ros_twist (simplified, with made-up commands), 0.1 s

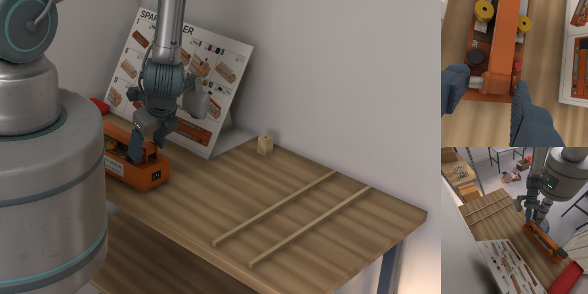R 446 179 107, 24 45 -86, 96 -1 27, 52. Base. Camera -418 -1043 895, 58 67 -47, 77 -64 4

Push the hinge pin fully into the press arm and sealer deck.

twist: {linear: {x: 0.000, y: 0.000, z: 0.000}, angular: {x: 0.00, y: 0.00, z: 0.00}}
gripper: {position: 0.047}
cmd_vel: {linear: {x: 0.000, y: 0.000}, angular: {z: 0.00}}
